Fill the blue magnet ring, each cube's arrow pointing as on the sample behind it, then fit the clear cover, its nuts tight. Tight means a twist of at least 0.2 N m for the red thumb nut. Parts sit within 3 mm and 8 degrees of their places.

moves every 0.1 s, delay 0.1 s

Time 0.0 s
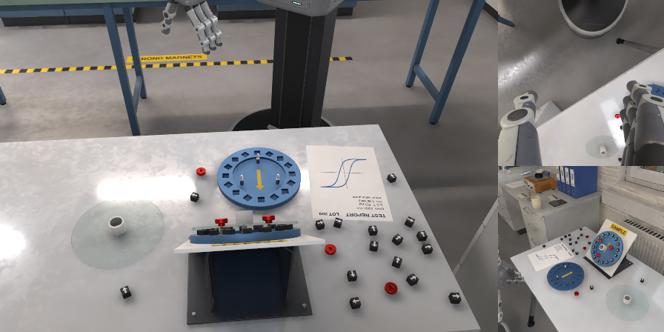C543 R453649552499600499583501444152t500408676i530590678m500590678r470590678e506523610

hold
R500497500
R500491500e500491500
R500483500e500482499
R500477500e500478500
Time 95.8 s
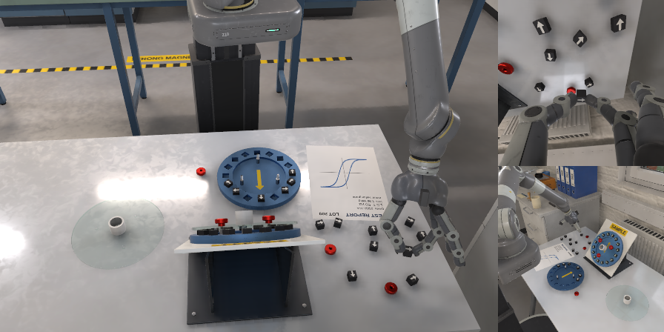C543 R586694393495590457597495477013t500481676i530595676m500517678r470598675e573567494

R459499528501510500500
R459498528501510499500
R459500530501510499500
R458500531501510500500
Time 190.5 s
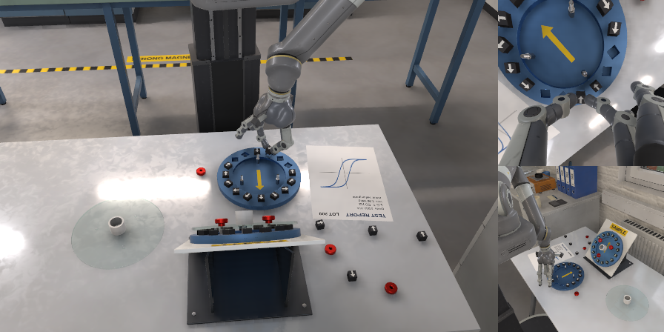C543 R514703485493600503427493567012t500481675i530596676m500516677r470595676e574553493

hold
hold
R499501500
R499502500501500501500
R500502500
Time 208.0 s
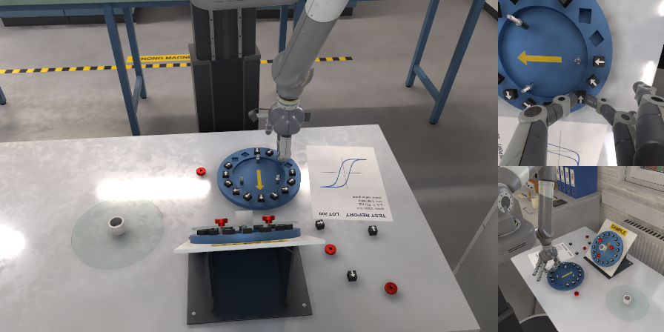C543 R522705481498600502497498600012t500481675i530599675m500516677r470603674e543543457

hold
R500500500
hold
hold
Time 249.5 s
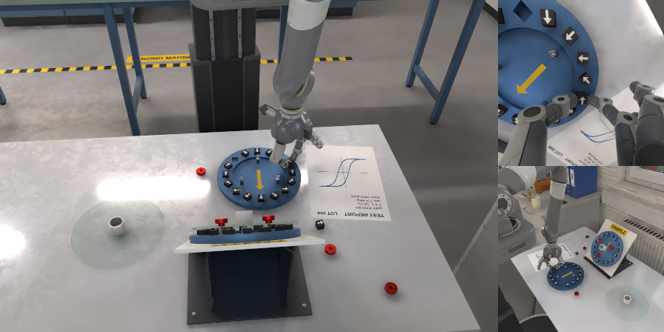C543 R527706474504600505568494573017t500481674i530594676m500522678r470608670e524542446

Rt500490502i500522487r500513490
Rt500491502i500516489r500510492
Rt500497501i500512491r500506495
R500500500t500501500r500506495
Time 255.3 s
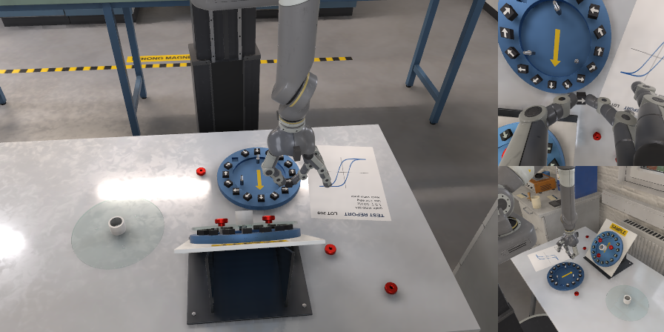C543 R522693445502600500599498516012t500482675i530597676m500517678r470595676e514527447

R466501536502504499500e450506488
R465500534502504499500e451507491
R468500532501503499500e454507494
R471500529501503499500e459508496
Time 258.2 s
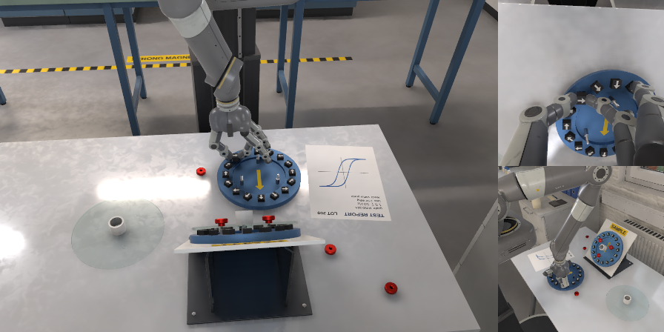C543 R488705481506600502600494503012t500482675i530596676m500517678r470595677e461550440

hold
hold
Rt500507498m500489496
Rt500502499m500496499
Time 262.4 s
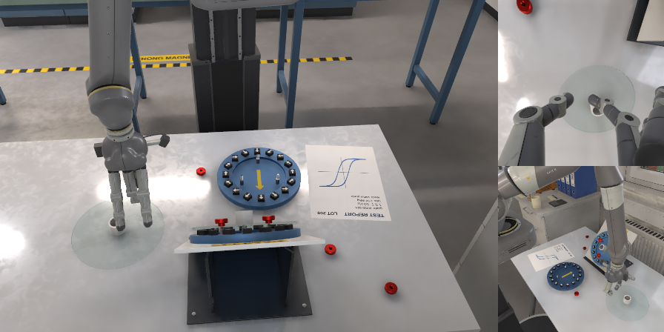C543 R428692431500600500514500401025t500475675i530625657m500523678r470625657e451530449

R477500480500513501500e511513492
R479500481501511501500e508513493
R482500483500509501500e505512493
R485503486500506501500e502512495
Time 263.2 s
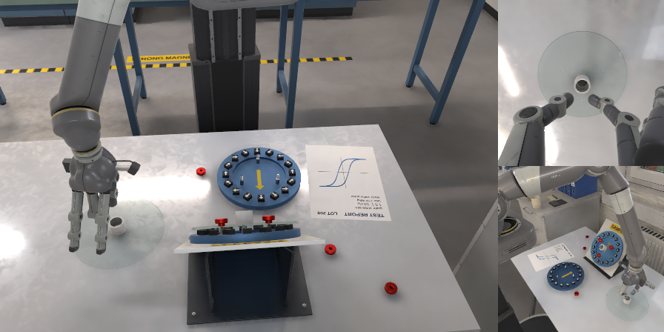C543 R414695418499600502490502400025t500475675i530625657m500523678r470625657e456541443

Re499500500
hold
hold
Rt500500501
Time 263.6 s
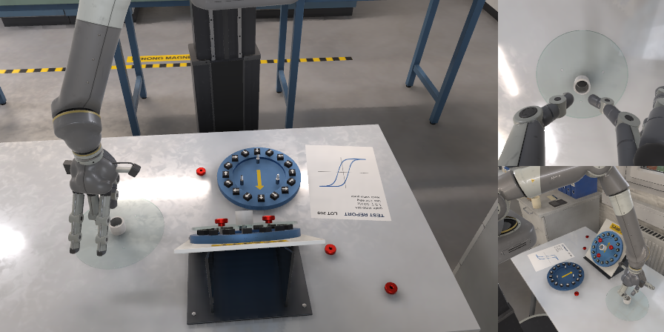C543 R414696418498600501490501400025t500475675i530625657m500523678r470625657e456542443

Rt500490504i500495504m500509503
Rt500469508i500485512m500531506
Rt500447504i500474518m500547504
Rt500442497i500471517m500557497
Rt500460494
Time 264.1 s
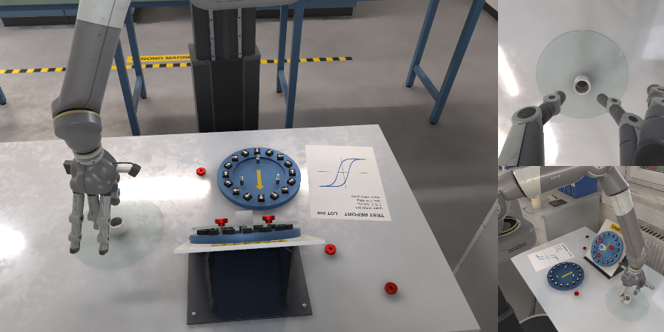C543 R414696418498600501490501400076t500450683i530612667m500550684r470625657e456542443

Rt500478494m500523494
Rt500488496
hold
R500501500t500501499i500495501m500497500
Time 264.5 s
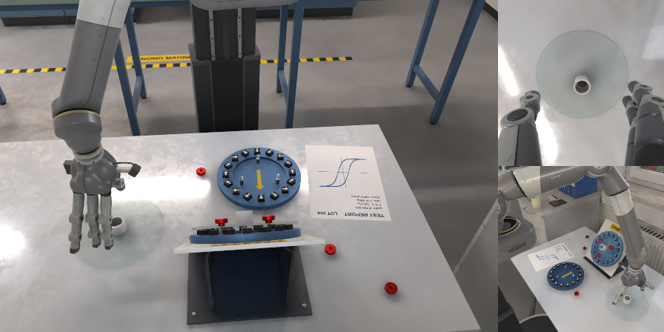C543 R414696418498600501490501400152t500411677i530592678m500589678r470625657e456542443

R500505499t500512499i500487500m500488500
R500509499m500488500
R501511499t500509499i500489500m500490500
R501511499t500508499i500489499m500490499
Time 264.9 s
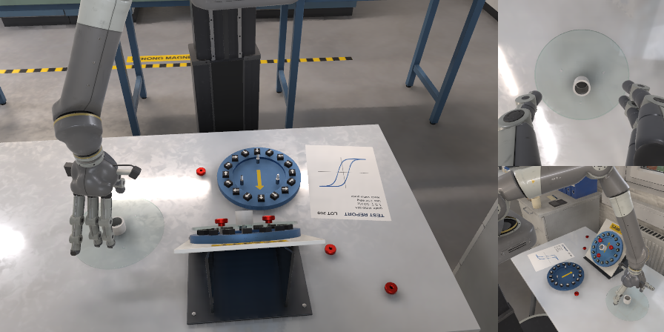C543 R414698418498600502490501400139t500418677i530580678m500580679r470625657e455544443

R500510499t500507500i500488500m500489500
R500510500t500507500i500488500m500489500
R499510500t500507500i500487500m500488500
R499510501t500507500i500488500m500489500
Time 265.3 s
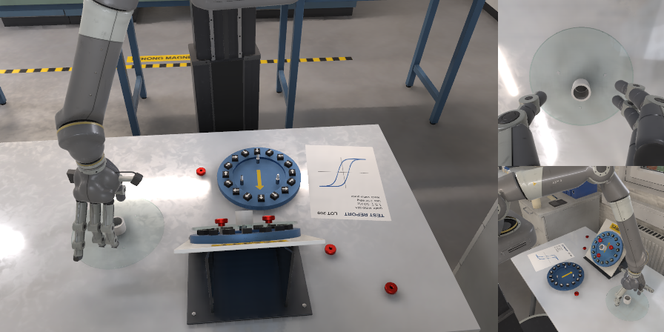C543 R415703418498600502490501400119t500426676i530567678m500567678r470625657e454549442

R499509502t500508500i500488500m500489500
R500508500t500509499i500488500m500488500
R500505500t500509500i500488500m500488500
Rt500510500i500488500m500488500
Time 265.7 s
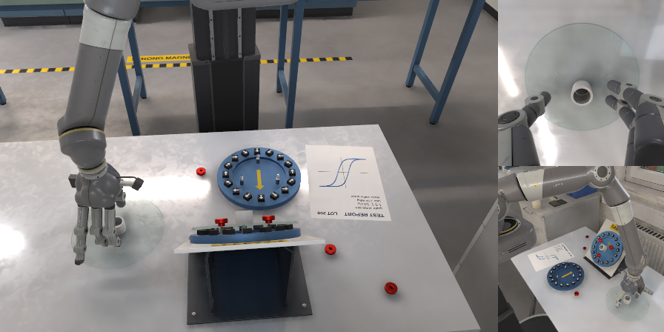C543 R414707418499600502490501400097t500434676i530552678m500554678r470625657e453552442

Rt500510500i500488500m500488500
Rt500511500i500495500m500495500
Rt500510500i500495500m500495500
Rt500511500m500496500
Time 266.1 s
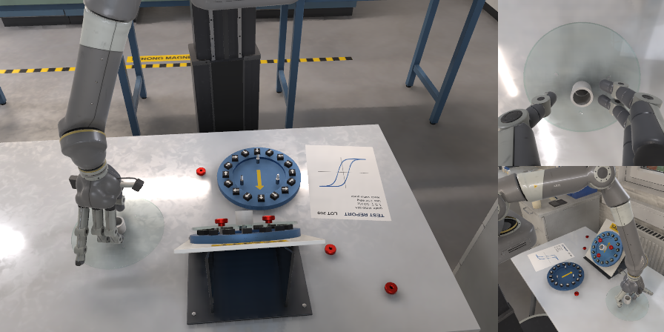C543 R414707418498600501490501400073t500444676i530539678m500541678r470625657e453553442

Rt500512500
Rt500502500m500499500
Rt500508499i500493499m500492499r500497503
Rt500505500i500499500m500499500r500499500
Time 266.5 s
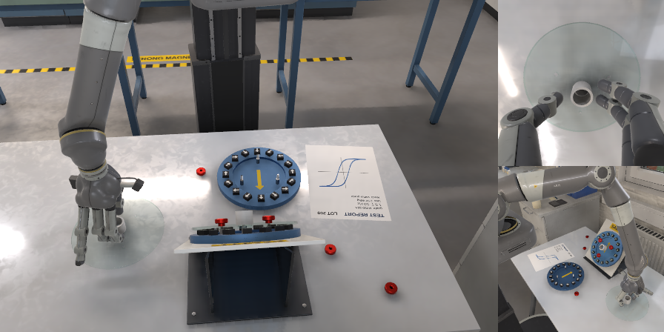C543 R414707418498600501490501400059t500455676i530537678m500538678r470625657e453552442

R501500499t500508499i500495499m500494499r500498501
R502499499t500516497i500491498m500491498r500496503
R502499499t500501500i500503500m500503500r500505496
Rm500505501r500505496
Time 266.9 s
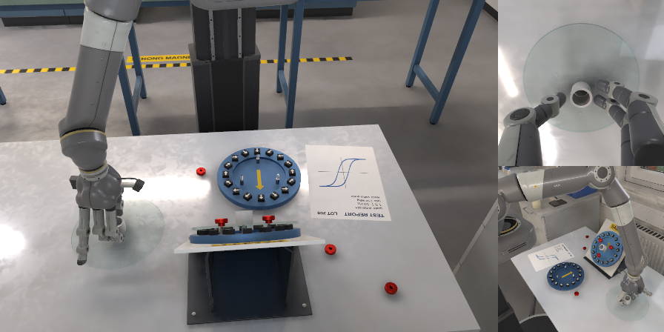C543 R415707418498600501490501400045t500463675i530532677m500532677r470618663e453552442

Rr500505496
Rr500505496
Rt500501500i500500501m500499500r500503497
Rt500505500i500496501m500495500
hold
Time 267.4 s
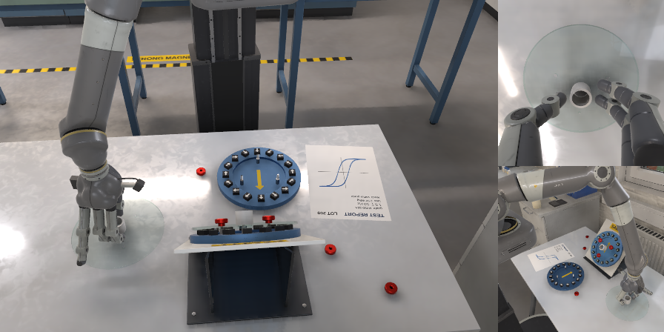C543 R415707418498600501490501400051t500462676i530537678m500536678r470623659e453552442

Rt500505500i500495500m500495500
Rt500505500i500494500m500495500
Rt500505500i500494500m500495500
Rt500505500i500494500m500495500
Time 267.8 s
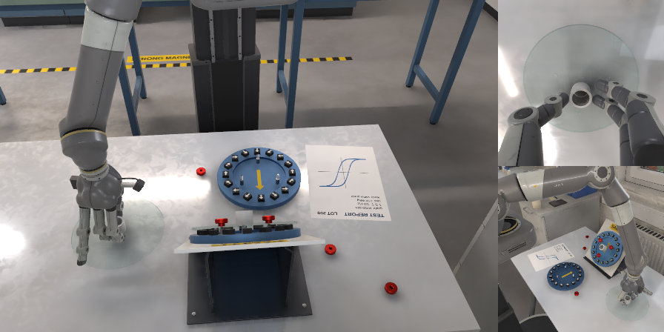C543 R415707418498600501490501400040t500467676i530531678m500530678r470622660e453552442

Rt500505500i500494500m500495500
Rt500505500i500494500m500495500
Rt500499500i500494500m500499500
Rt500499500i500494500
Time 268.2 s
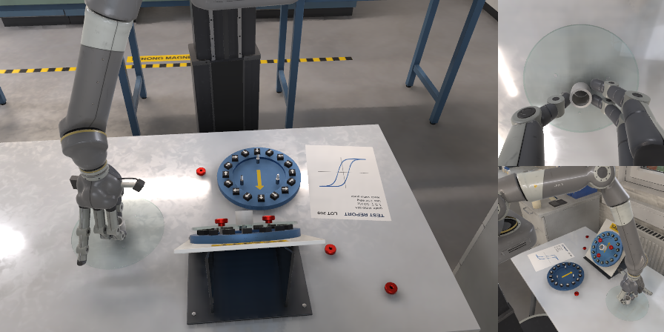C543 R415707418498600501490501400032t500471676i530524678m500526679r470622660e453552442

Ri500494500
Ri500494500
Ri500494500
Ri500494500
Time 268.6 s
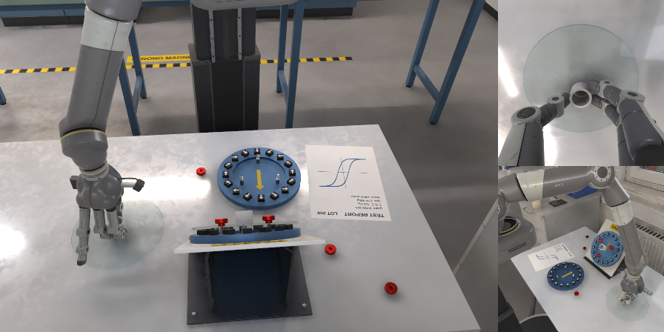C543 R415707417498600501490501400033t500470676i530517679m500526679r470622660e453552442

Ri500494500
R500499500t500505498i500496498m500495498r500503498
R500497500t500511497i500493496m500490497r500499501
R500495500t500517494i500489494m500486496r500495504
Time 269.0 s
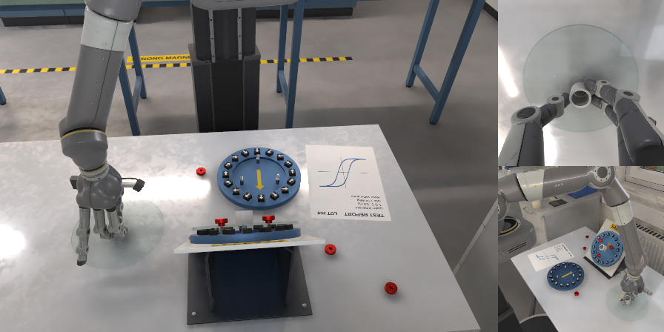C543 R415707417498600501490501400032t500470676i530513679m500526678r470622660e454552442

R500493500t500518494i500488495m500486496r500492506
R500491500t500519493i500488495m500485495r500492506
R500491500m500484495r500492506
R500492501i500487495r500492505
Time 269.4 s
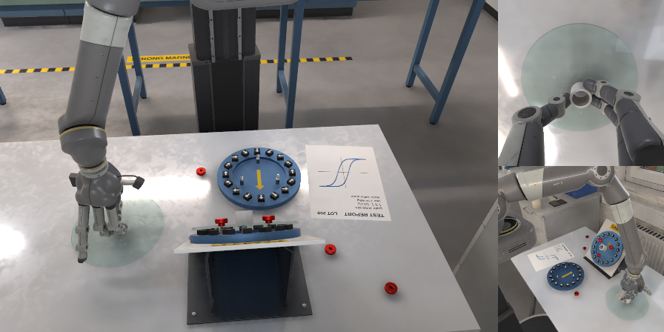C543 R415705417498600501490501400028t500473675i530512677m500524678r470615665e454550442

Rr500492505
Rr500492505
Rr500492505
Rr500492504
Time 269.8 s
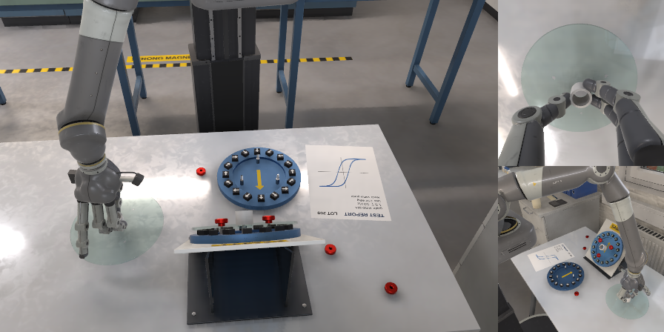C543 R415703418498600501490501400028t500473675i530512678m500524678r470606671e454548442

R500497503
R500493508
R503491513500499500500r500496502
R508490518500498500500
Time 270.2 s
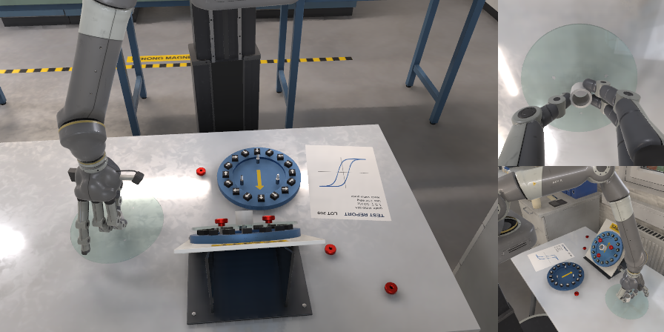C543 R415702419498600501490501400028t500473675i530512678m500524678r470598675e453547443

R515491522500497500500
R520491524500495499500
R525492526500494499500
R528491527500494500500
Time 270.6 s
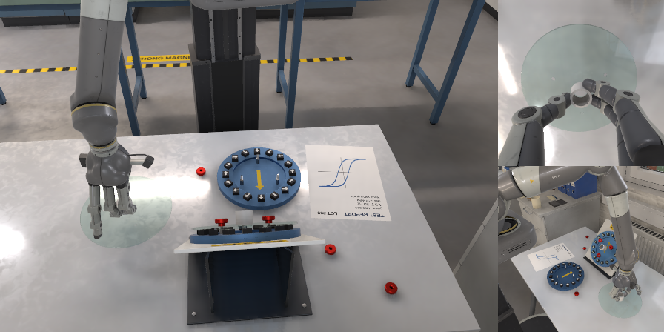C543 R421698428498600501496501400027t500473675i530511678m500524678r470595676e450538446

R531491528500494500500
R531492526500493500500
R531494524500493499500
R532496522500493499500
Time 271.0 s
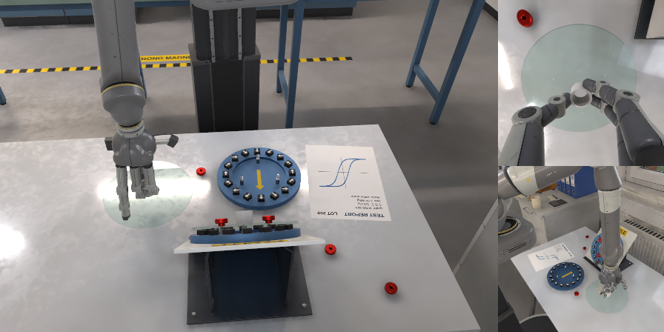C543 R434695440498600500506500400027t500473675i530511678m500524678r470595677e446530452

R533497521500492500500
R534496518500492500500e490497507
R534496516500492499500e491500506
R534498516500492499500e496503501
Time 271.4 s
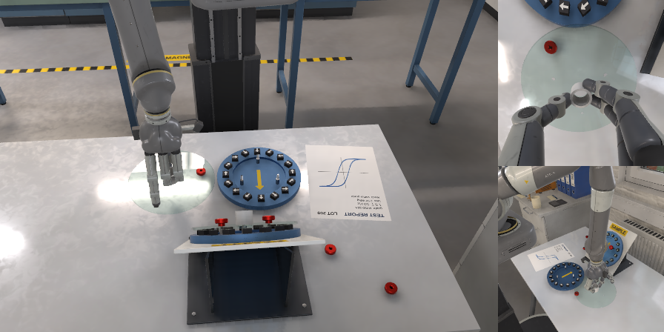C543 R448693449498600499517500402027t500473675i530511678m500524678r470595677e441527455

R536499515499492499500e502505497
R538498513499493500500e507505495
R538498511500493500500e511506492
R538499509500493500500e515507489
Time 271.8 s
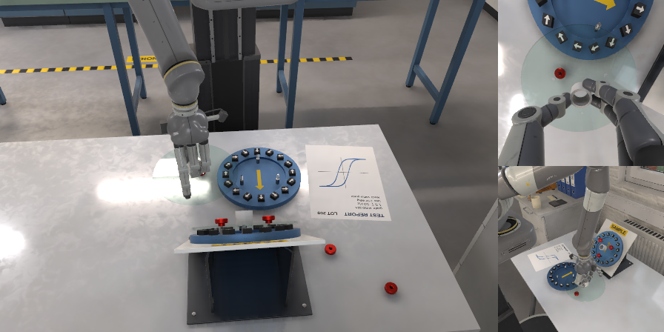C543 R464692456498600498529498404027t500473675i530511678m500524678r470595677e441529455

R538500508500493500500
R538499508500493500500
R537498508499494500500
R536498508499494499500e520508489
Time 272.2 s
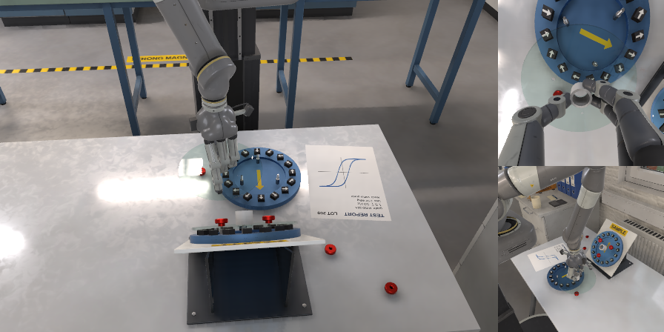C543 R480692459498600497539498408027t500473675i530511678m500524678r470595677e450531449

R532498507500495499500e520507491
R529498505500496500500e521505492
R527499505e521505493
R524499504500499500500e520504493
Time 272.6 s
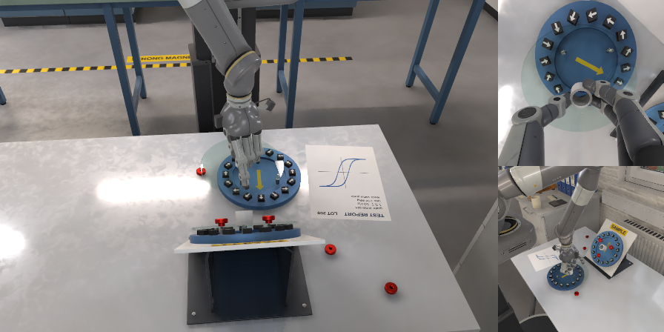C543 R495692462498600496546498411027t500473675i530511678m500524678r470595677e459534444

R520501503e516506494
R516504502e512509495
R511507502e507511496
R505508502e502512497
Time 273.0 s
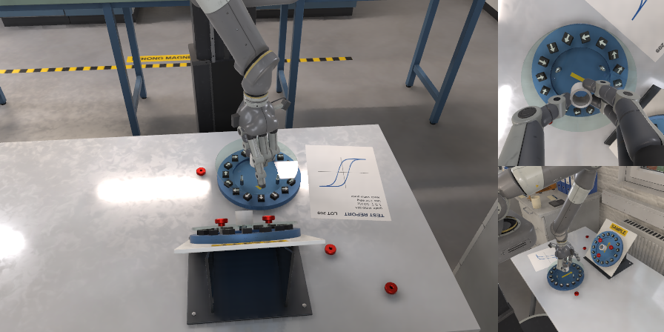C543 R504693464498600496547498412027t500473675i530511678m500524678r470595677e466537441

R501506501
hold
hold
hold
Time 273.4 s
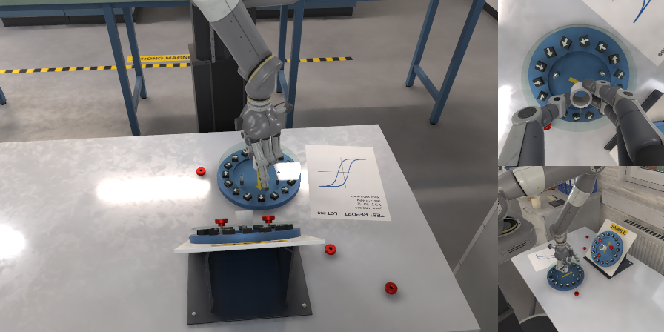C543 R505696464498600496547498412027t500473675i530511678m500524678r470595677e467541440

R500499500500502499500
R499499501499504499500
R499500501499503500500
R499501501500501500500
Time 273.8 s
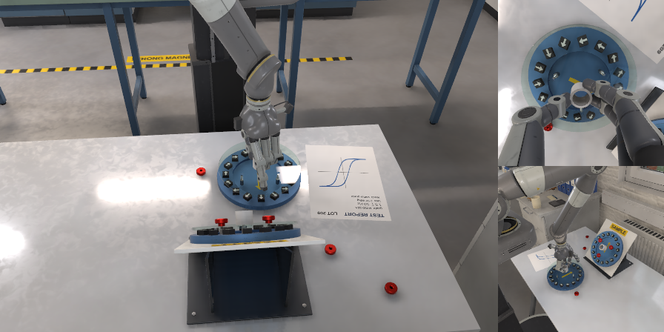C543 R505696465499600496543497410027t500473675i530511678m500524678r470595677e465541441

R500502500
hold
R499501500
R499501500
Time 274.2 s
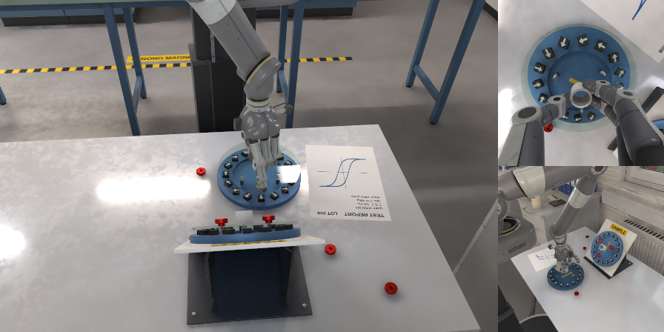C543 R505697464499600496543497410027t500473675i530511678m500524678r470595677e465542440

R500501500
hold
hold
hold
R500501500
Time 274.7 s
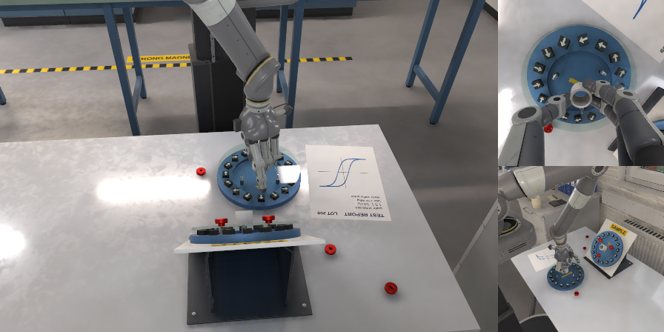C543 R505697464499600496543497410027t500473675i530511678m500524678r470595677e464543440

R500503500
R499504500
R499504500t500517494i500489495m500483494
R500504500
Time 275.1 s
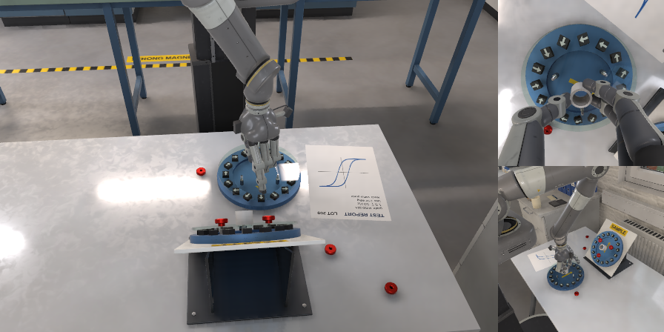C543 R505699464499600496543497410027t500473675i530511678m500524678r470595677e464544440

R500504499
R500503500
R500502500
hold
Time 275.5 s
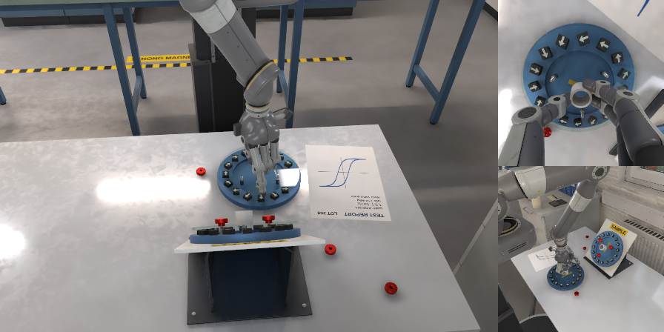C543 R505701464499600496543497410027t500473675i530511677m500524678r470595677e464546439

hold
R499502500t500509498i500495498m500492498
Rt500500501i500499500m500499500
Rt500498500i500501500m500501500
Rt500497500i500503500m500502500
Rt500496500i500504500m500504500
Rt500492500i500514501m500508500r500509496
Rt500491500i500523500m500509500r500517491
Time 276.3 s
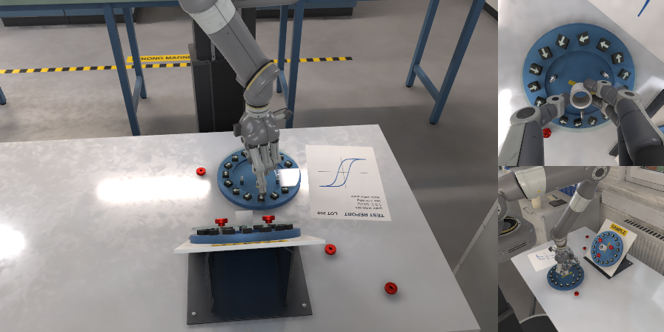C543 R505701464499600496543497410034t500470676i530513677m500527678r470595677e464547439

Rt500495500i500524499m500504500r500517490
Rt500499500i500512500r500514491
Rt500502500i500502500r500511491
Ri500497501r500511491
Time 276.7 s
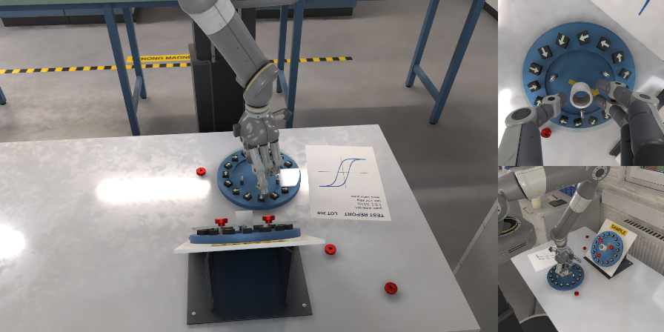C543 R505701464499600496543497410047t500463676i530536677m500534678r470612667e464547439

Rt500501500r500505495
hold
Ri500499500r500505496
hold
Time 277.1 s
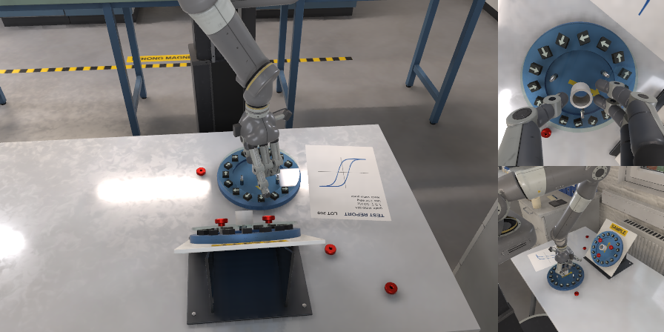C543 R505701464499600496543497410045t500465676i530534678m500533678r470617664e464547439

R500496500
R501491500r500505496e499491502
R500485501e499485504
R498480501500501500500e500479506
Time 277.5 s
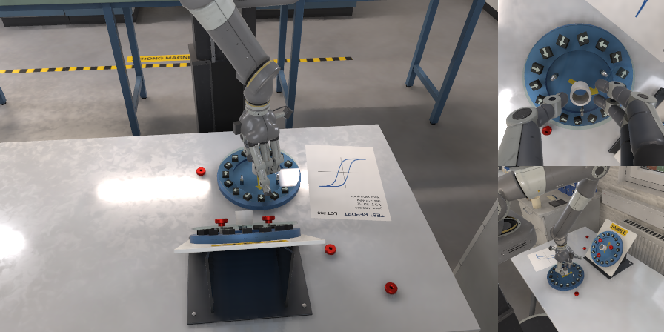C543 R505698464499600496543497410045t500465676i530533678m500533678r470622659e464545440

R495480501501502500500r500503497e499477507
R491484501502504500500e498479507
R488489501503506500500e496483507
R487493502503505501500e495487506
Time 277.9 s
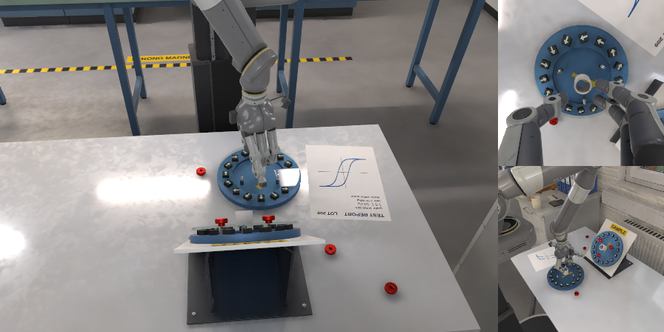C543 R502691465499600498539498408045t500465676i530533678m500533678r470623659e463536443

R490496502502503501500
R495498501501502500500
hold
R500500500
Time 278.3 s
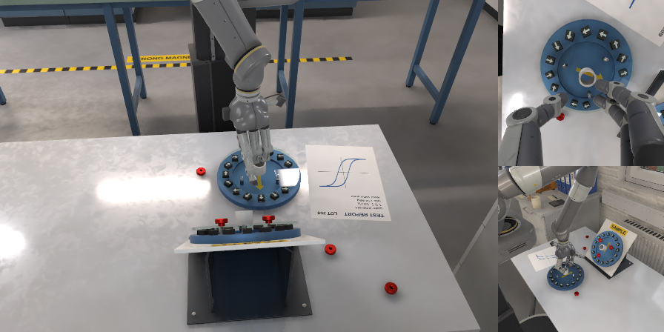C543 R499689465498600500535501406045t500465676i530533678m500533678r470622659e461532445

hold
Rt500497502i500504501m500502501
Rt500484505i500520503m500516504
Rt500463505i500552501m500536504
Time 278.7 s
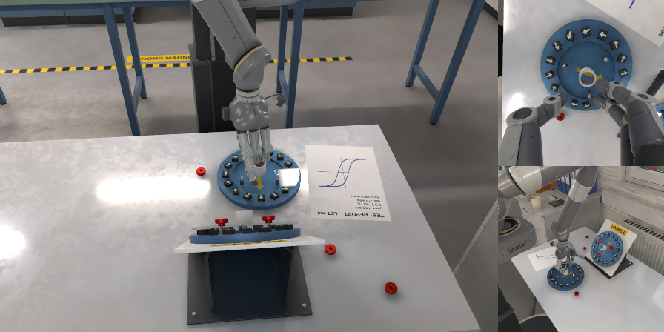C543 R499689465498600500535501406048t500463677i530535679m500534679r470622659e461532445

Rt500451500i500580482m500544500
Rt500456496i500568477m500542496
Rt500471494
Rt500487496i500517488
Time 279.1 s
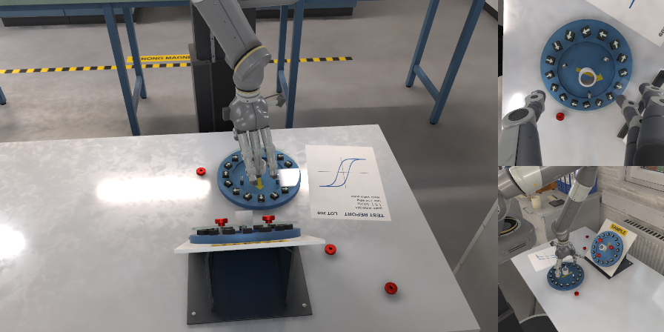C543 R499689465498600500535501406144t500416679i530614665m500583680r470622659e461532445

Rt500495498i500507494
hold
R496501501t500507499m500492499r500502498
R488502502500502500500t500511499m500489499
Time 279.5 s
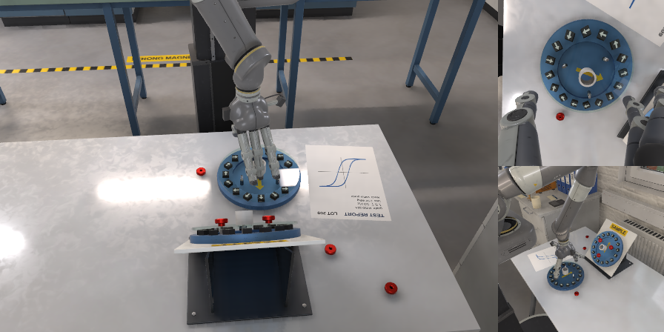C543 R499689465498600500535501406152t500408676i530624657m500590679r470622659e461532445

R481502503500504500500t500511499m500490499
R478502503500505500500t500509499m500489499
R478503503500505500500t500508500m500488500
R478504502500505500500t500507500m500488500e476503509
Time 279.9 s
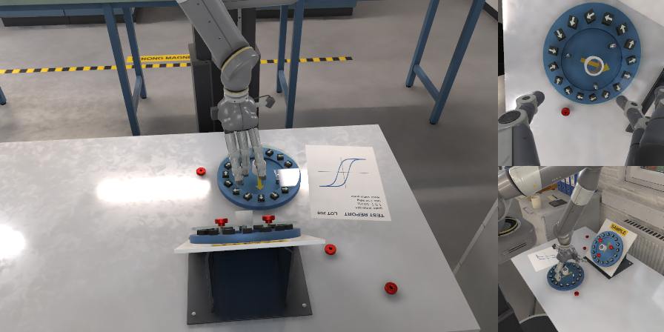C543 R490690467498600500529501404130t500422676i530624657m500575678r470621660e454532447

R477504502500506500500t500507500m500487500e475504510
R478504503500506500500t500507500m500488500e477503510
R479504503500506500500t500507499m500488500e478503510
R480503503500507500500t500508499m500487500e480502510
